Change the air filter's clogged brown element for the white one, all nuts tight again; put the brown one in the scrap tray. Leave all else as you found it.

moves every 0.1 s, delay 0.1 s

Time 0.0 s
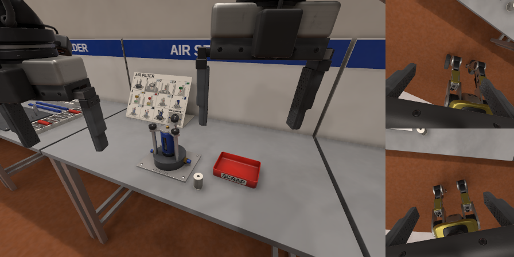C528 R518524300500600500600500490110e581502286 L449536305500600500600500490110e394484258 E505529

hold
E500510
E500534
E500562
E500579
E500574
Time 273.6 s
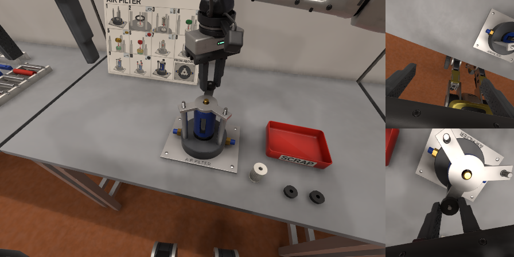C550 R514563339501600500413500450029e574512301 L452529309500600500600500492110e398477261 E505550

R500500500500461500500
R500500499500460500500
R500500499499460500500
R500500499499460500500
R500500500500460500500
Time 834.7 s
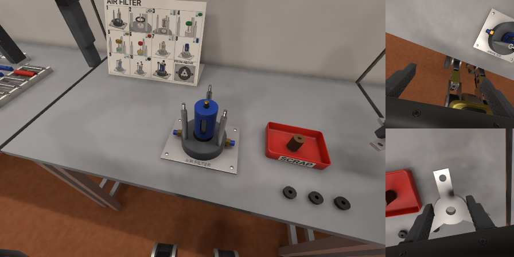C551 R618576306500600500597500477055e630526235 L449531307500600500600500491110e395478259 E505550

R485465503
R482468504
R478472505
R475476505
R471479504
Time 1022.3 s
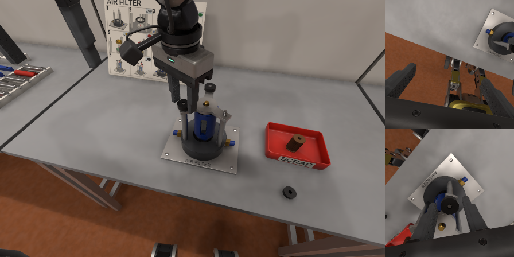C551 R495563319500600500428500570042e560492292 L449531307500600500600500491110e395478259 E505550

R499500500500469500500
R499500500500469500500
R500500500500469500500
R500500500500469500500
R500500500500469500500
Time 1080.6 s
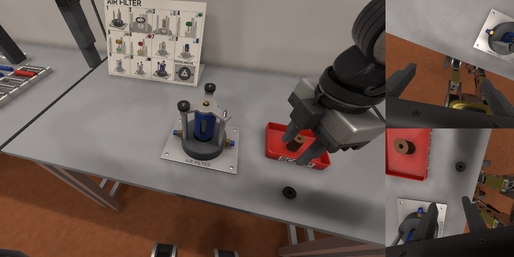C551 R550569292500600500518500402042e618513266 L449531307500600500600500491110e395478259 E505550

R508510495500483500500
R508510496500483500500
R508509496500483500500e505504491
R508509495500483500500
R507510494500483500500
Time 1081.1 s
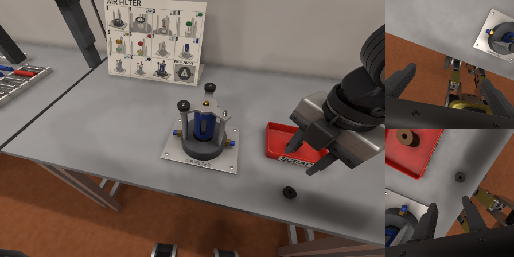C551 R555574289499600500548500413042e621517261 L449531307500600500600500491110e395478259 E505550

R507511494500483500500
R506512495500483499500
R505513496500483499500
R505513496500483500500
R505513497500483500500
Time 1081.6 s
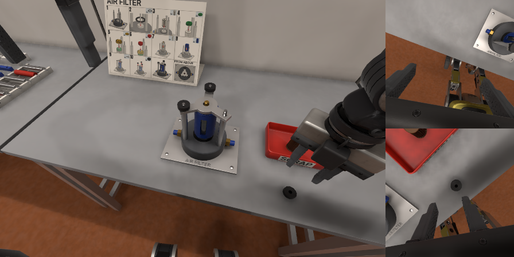C551 R558580287500600500572500430042e624520258 L449531307500600500600500491110e395478259 E505550

R504512497500483500500
R503512497500483500500
R503513497500483500500
R503514498500483500500e502502497
R503513499500483500500
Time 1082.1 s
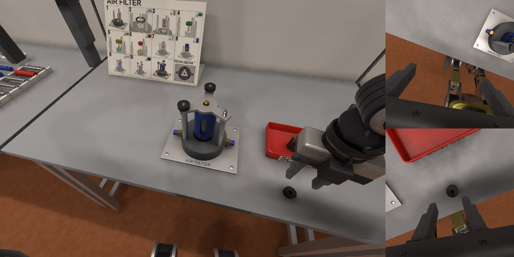C551 R560588285500600500591500459042e625524255 L449531307500600500600500491110e395478259 E505550

R502513500500485500500
R502513499500490500500
R502513499500495500500
R501513499
R500514499
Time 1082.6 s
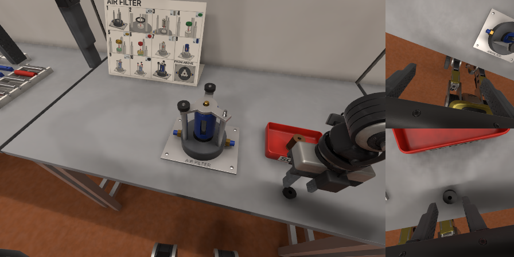C551 R561595284500600500598500478042e625526254 L449531307500600500600500491110e395478259 E505550

R500512499
R500510500
hold
hold
R500500500
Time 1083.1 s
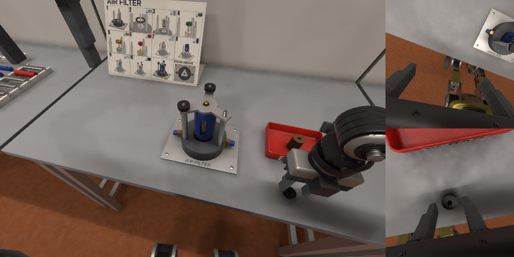C551 R561600284500600500598500478042e625528255 L449531307500600500600500491110e395478259 E505550

hold
R500501500500499500496
R500504499500494500500
R500507498500488500500
R500508499500486500500
R499508500500486500500
R499508500500490500500
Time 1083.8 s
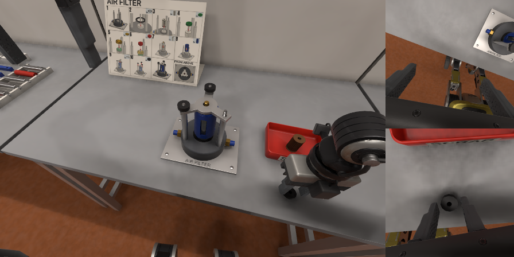C551 R561602284500600500599500489038e625529256 L449531307500600500600500491110e395478259 E505550

R499506500500495500500
R500503500500498500500
hold
hold
hold
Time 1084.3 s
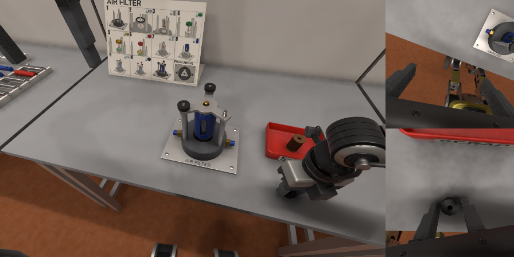C551 R561605284500600500600500502038e625530256 L449531307500600500600500491110e395478259 E505550

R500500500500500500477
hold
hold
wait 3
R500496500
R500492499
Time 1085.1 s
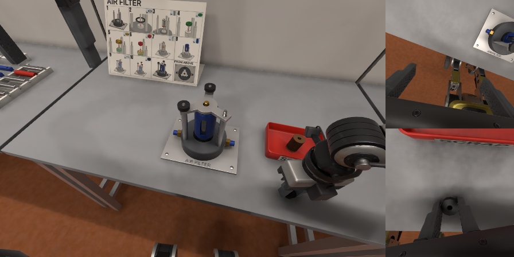C551 R561605284500600500600500502028e625530256 L449531307500600500600500491110e395478259 E505550

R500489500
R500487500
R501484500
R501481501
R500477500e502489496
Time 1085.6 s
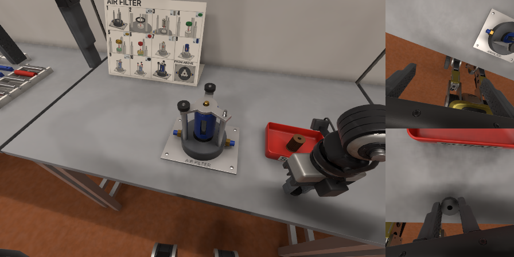C551 R561598284500600500600500502028e625528255 L449531307500600500600500491110e395478259 E505550

R500473500
R499468500
R498465501
R496461503
R494458505
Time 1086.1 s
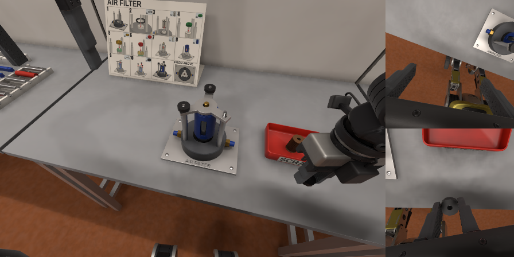C551 R561582284500600500600500502028e626523253 L449532307500600500600500491110e395478259 E505550

R490458507e492478511
R486460509
R482463513
R478468516
R472474520
